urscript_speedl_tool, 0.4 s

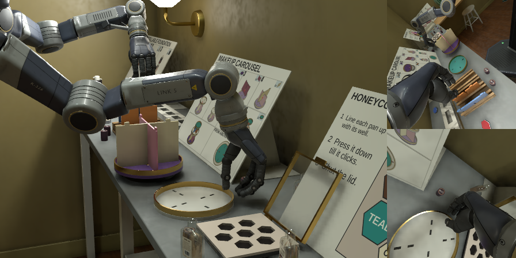R 88 393 1015, -35 93 -7, 92 36 17, 15, tips 15 32 124, 21 62 126, 4 62 125, -13 63 121, -28 65 109. L -178 253 1580, 0 100 0, -24 0 97, 16, tips 15 -31 124, 21 -62 125, 4 -62 125, -13 -63 122, -27 -65 109. Base. Camera 431, 0 25 97, 100 0 0

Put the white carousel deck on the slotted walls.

speedl(in_tool([0.000, 0.013, 0.035, 0.00, 0.00, 0.00]), a=5) # right
rq_move(213) # right
set_thumb([0.000, 0.000, 0.000]) # right
set_index([0.000, 0.000, 0.000]) # right
set_middle([0.000, 0.000, 0.000]) # right
set_ring([0.000, 0.000, 0.000]) # right
set_little([0.000, 0.000, 0.000]) # right
speedl(in_tool([0.000, 0.000, 0.000, 0.00, 0.00, 0.00]), a=5) # left
rq_move(213) # left
set_thumb([0.000, 0.000, 0.000]) # left
set_index([0.000, 0.000, 0.000]) # left
set_middle([0.000, 0.000, 0.000]) # left
set_ring([0.000, 0.000, 0.000]) # left
set_little([0.000, 0.000, 0.000]) # left
set_base([0.000, 0.000, 0.000])
